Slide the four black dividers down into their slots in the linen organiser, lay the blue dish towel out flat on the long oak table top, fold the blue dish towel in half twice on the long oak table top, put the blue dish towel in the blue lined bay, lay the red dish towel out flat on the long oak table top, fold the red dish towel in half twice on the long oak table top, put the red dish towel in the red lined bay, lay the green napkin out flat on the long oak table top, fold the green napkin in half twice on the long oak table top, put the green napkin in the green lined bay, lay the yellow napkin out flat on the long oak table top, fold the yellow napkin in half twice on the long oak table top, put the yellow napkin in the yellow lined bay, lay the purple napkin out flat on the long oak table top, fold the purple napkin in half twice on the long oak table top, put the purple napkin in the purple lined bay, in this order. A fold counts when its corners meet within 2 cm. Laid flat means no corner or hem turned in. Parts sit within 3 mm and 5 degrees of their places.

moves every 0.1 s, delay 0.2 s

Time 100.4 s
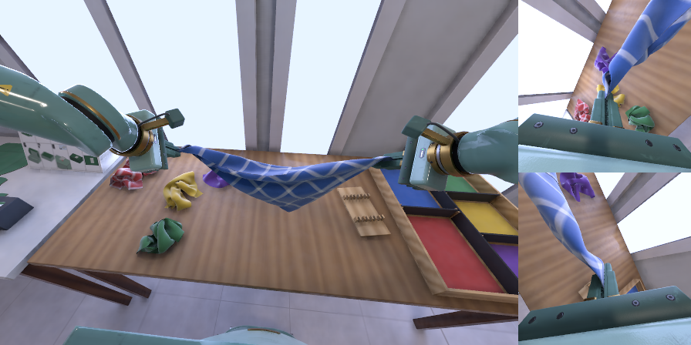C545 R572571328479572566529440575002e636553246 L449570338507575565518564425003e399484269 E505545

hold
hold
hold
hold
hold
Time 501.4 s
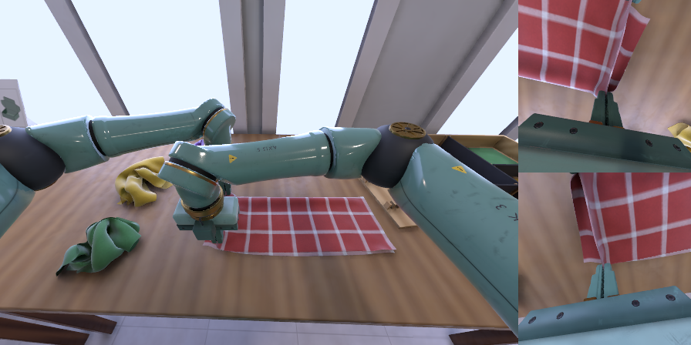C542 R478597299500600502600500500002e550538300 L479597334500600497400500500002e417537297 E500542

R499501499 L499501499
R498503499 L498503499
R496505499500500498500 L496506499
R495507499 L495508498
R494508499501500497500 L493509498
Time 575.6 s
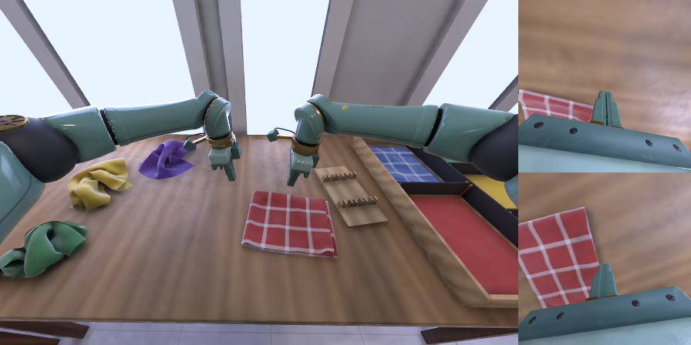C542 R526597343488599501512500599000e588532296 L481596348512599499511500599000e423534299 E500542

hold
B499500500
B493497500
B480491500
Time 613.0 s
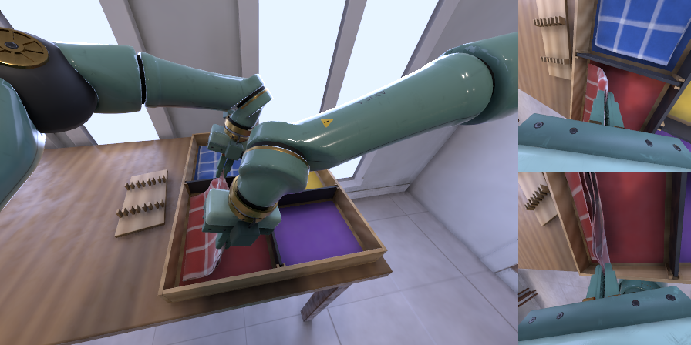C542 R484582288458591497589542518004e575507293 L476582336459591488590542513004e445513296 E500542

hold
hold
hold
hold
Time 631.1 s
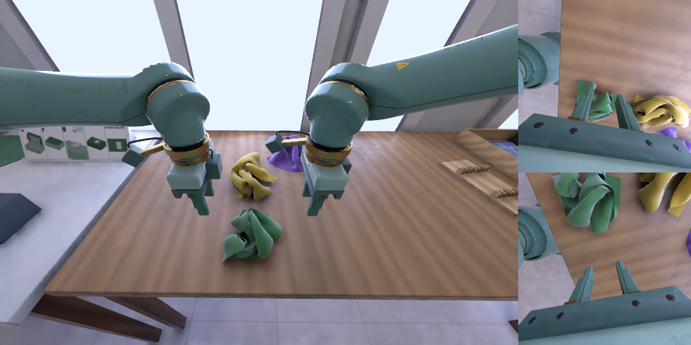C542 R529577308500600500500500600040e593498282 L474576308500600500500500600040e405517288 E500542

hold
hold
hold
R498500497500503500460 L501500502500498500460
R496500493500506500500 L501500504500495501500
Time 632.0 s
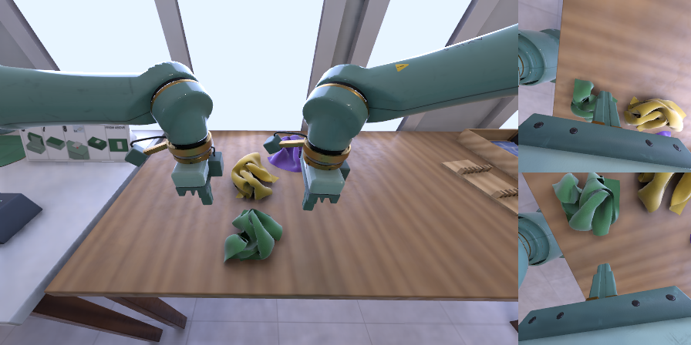C542 R527577306500600500509500600000e592498282 L474576311499600500492500600000e406517288 E500542

R486501484501519501500 L504501516500483502500
R487501484500519501500 L504500516500483501500
R486501483500519501500 L504500516500483501500
R486501483500519501500 L504500515500483502500
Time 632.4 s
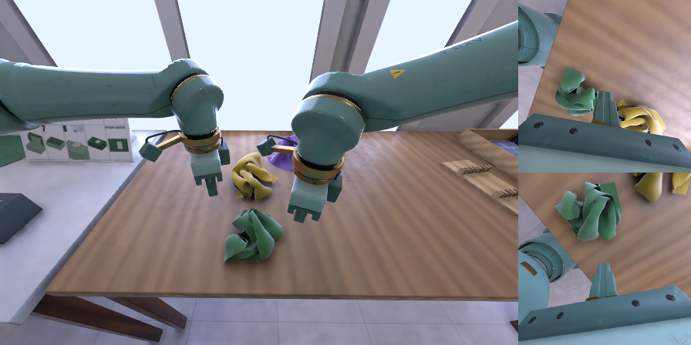C542 R522577299499600501537499593000e588497283 L476577317497600498467501595000e410518291 E500542

R486501484500519501500 L504501514500483502500
R485502485500519501500e485495501 L505502512500484502500
R481503489501519501500 L507505508500484501500
R478505493501519501500 L509507504499484501500
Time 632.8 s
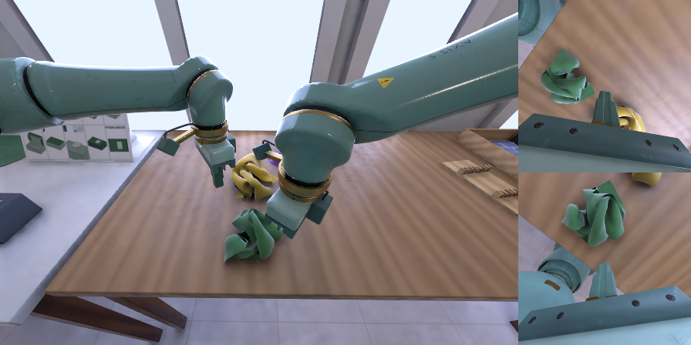C542 R516578292498600502562500579000e583496284 L477577324496600496444501583000e416518293 E500542

R476507497500519501500 L510508501499485501500
R476509500500519501500 L512509499499485500500
R476510501501519501500 L512509498500485500500
R476510501501519500500 L512509498500485501500
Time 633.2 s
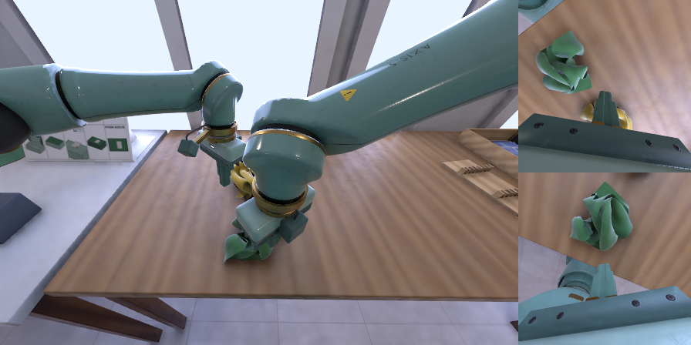C542 R506580289498600503582500558000e573494285 L481580327495600493426501567000e421521296 E500542

R477508501501519500500 L512510498499485501500
R477508501501519501500 L512510498499485500500
R477508500501519501500 L512510498499485500500
R477508499502518501500 L511510498499486501500
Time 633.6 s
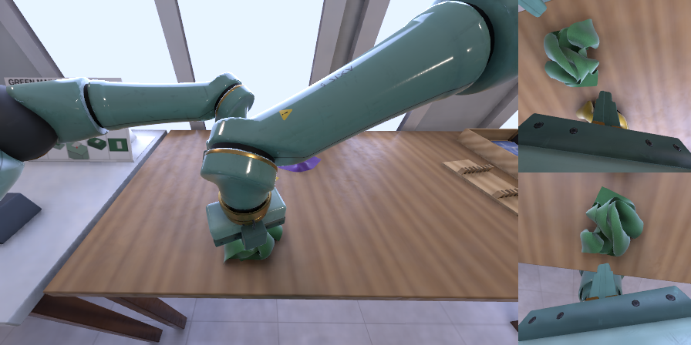C542 R496584289499600505595499531000e561497288 L487584326495599491412500548000e425524298 E500542

R481511500502515501500 L510513498499488501500
R485515500501511501500 L508516497500491500500
R490519501500506500500 L505520497500495500500
R495519502 L502522497
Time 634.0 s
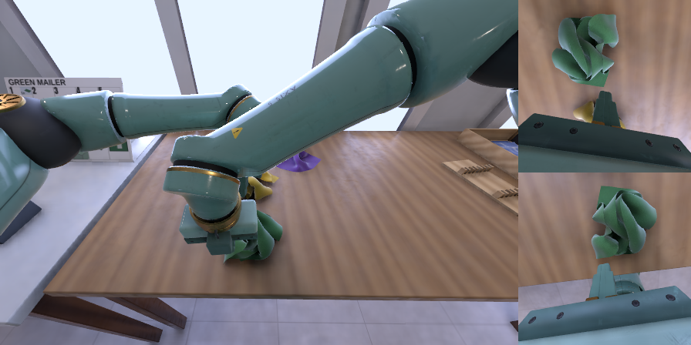C542 R486589290500600507600500505000e550500289 L491589326497599488404500528000e429529299 E500542

R498515501 L501518497
R499510500 L501511498
R499504499 L500505498
hold
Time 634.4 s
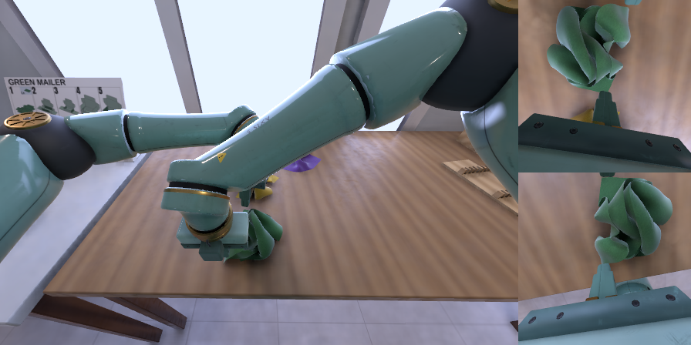C542 R483597290500600507600500500000e545504290 L493598324497599488403500524000e430534300 E500542

hold
R500500500
hold
R500502500500498500500 L500501499501500499500
R501505500499496500500 L500503499502500499500
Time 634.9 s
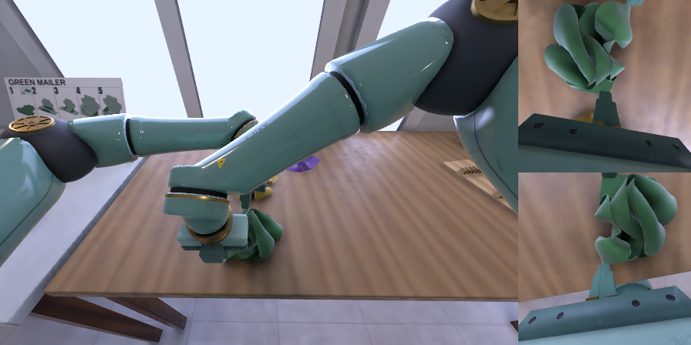C542 R483598290500600507600500500000e545505291 L493600324497599488403500524000e430535300 E500542

R501510500498493500500 L500508499503500500500
R501514501498490500500 L500511499503500500500
R500516501498488500500 L500512499504500499500
R500515500498489500500 L500511499504500499500
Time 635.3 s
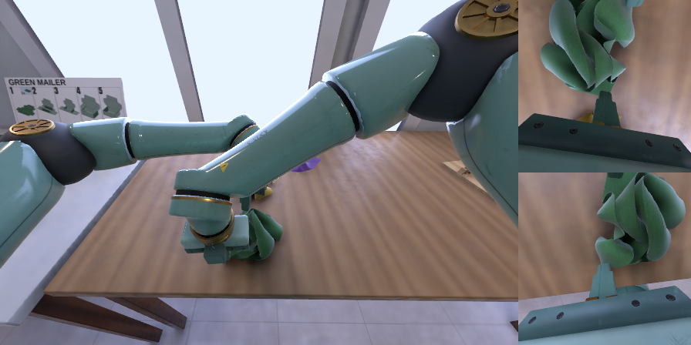C542 R483601291500600505600500508000e545507292 L493602324498600491403500524000e429537300 E500542

R500511500498491500500 L501508498503500499500
R500507500499494500500 L501505499502500499500
L500502499
hold
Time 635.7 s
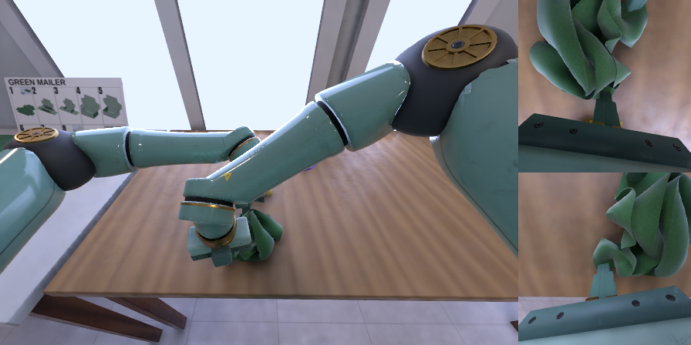C542 R483607291499600502597500523000e544512294 L493607324499600496403500524000e427539300 E500542

hold
R502503499500498500500 L497502499500497500500
R504503498500496500500 L494502499500494500500
R508503495499492500500 L490502499500489501500
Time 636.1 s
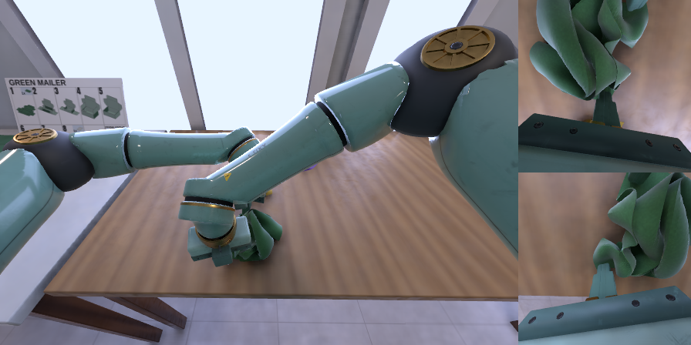C542 R483607291499600502597500525000e544513294 L493607324500600497403501524000e426540300 E500542

R512503493499488500500 L487501498500484501500
R514503492500486500500 L484501498500482500500
R514503491500486499500 L483501498500481500500
R514503492499486499500 L483501497500480500500
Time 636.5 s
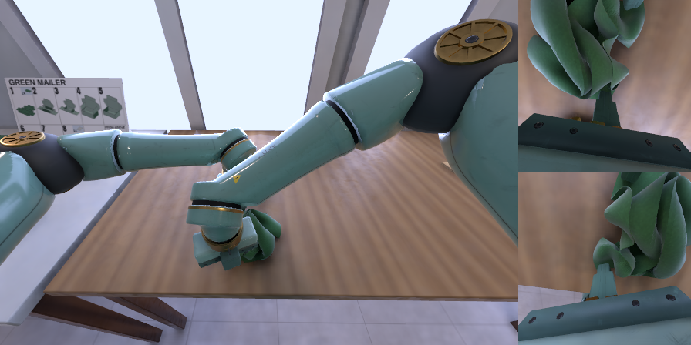C542 R487607289499600502592501538000e547512294 L489607323500600498400500505000e423540299 E500542

R515503493499485500500 L484502496500481500500
R515503493499485500500 L485502495500481501500
R515503494499486499500e508495500 L485502494500480501500
R517503495499486499500 L485502492500480501500
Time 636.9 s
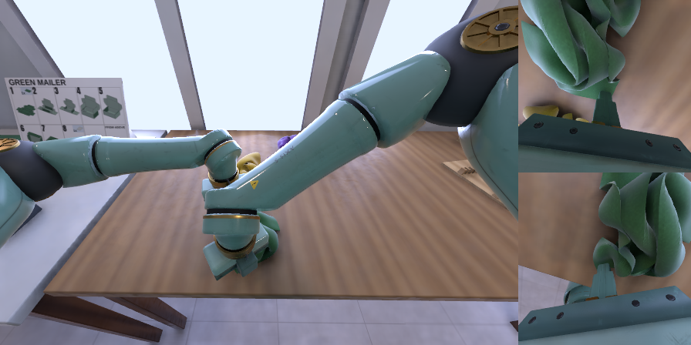C542 R492607286498600502582501558000e551510294 L482607322501600499403501477000e415542297 E500542

R518503496499485499500 L484503490500481501500
R519504497499485499500 L485503489499481501500
R518504499499485499500 L486502487499480500500
R518503499499485498500 L487502486500480500500
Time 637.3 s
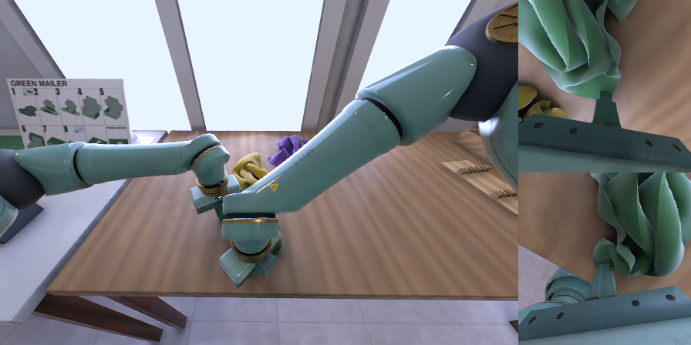C542 R499608285498600501567500575000e555508294 L475608319501600500414501450000e409544294 E500542

R519503499499486498500 L487502485500481501500
R519503500499486499500 L488502485499481501500
R519503500499485499500 L490502484499480501500
R519503501499486499500 L492502483500480501500
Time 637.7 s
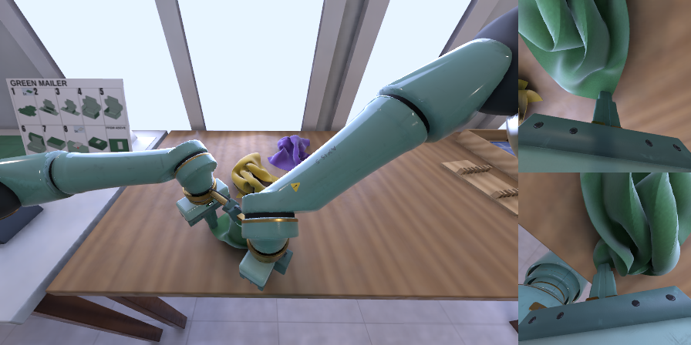C542 R506608285499600500548500588000e561507294 L470607314501600501432501427000e402546290 E500542

R519503502500487499500 L494502482500481500500
R519503504500488499500 L497502481499481500500
R518503505499488499500 L499502479499481501500
R517503506499488499500 L500502480499481501500
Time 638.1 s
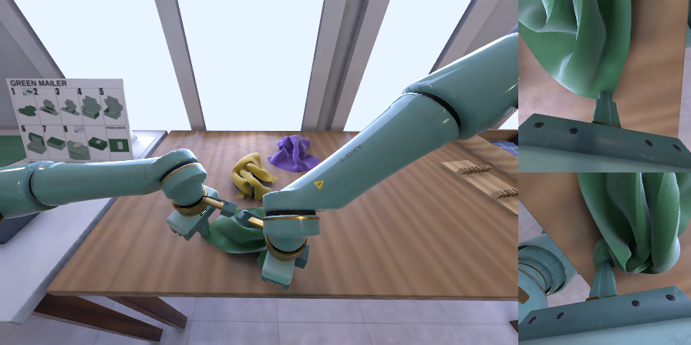C542 R514608286499600500529500596000e568505293 L467607307501600501456502410000e397548287 E500542

R517503506500489499500 L500502480499481500500
R516503506500489499500 L499502481499481500500
R515503505499489499500 L499502482499483500500
R512503504499492499500 L499502486499487500500
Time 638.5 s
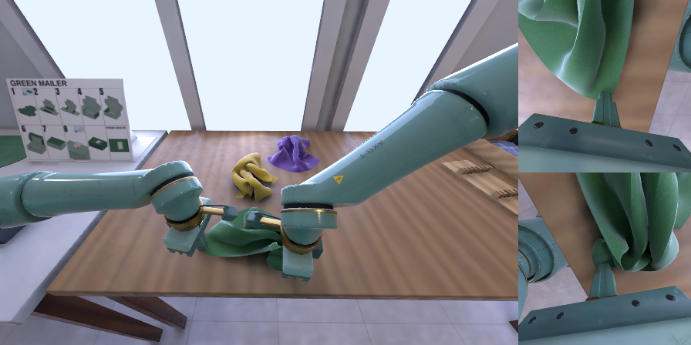C542 R520608289500600500511500599000e574504292 L467608298500600501483501402000e396551285 E500542

R509503503500495499500 L500502491499492500500
L500502495499496501500
R503503500
hold
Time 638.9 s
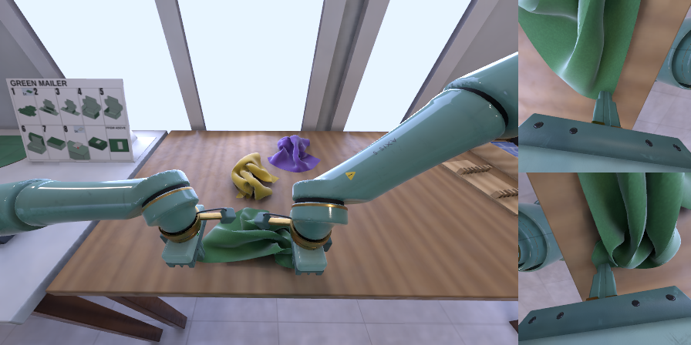C542 R524608290500600500500500600000e578504291 L467608294500600501499501400000e395553284 E500542

hold
R504503499
R507503499
R512503498
R515503498e518508499
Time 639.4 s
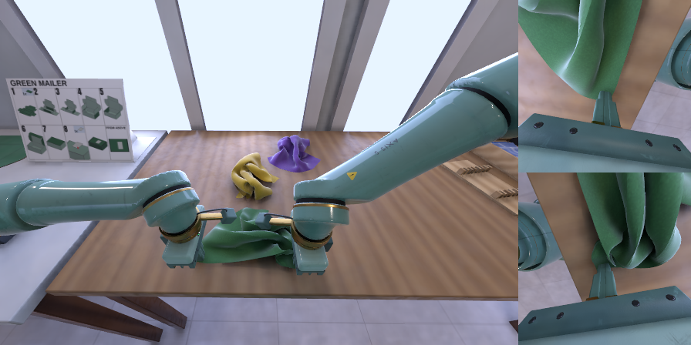C542 R525608290500600500500500600000e579504290 L467608293500600501500501400000e395553284 E500542

R517503498e524512499
R518503498e525513498
R518503497e524513497
R517503497e522513497
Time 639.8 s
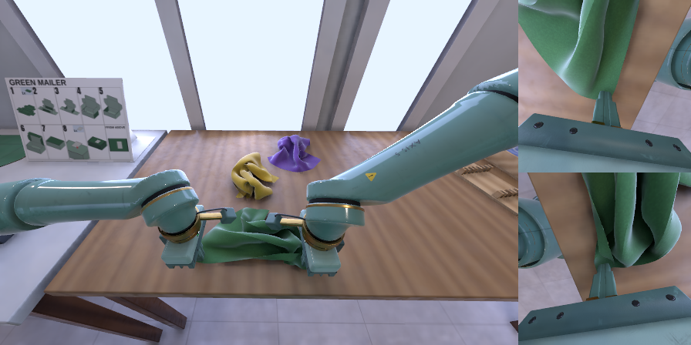C542 R530607289500600500500500600000e586505289 L467607293500600501500501400000e395553284 E500542

R514503498e517511497
R509502498e510507498 L499502499500500500500
R505502498e505505500
hold
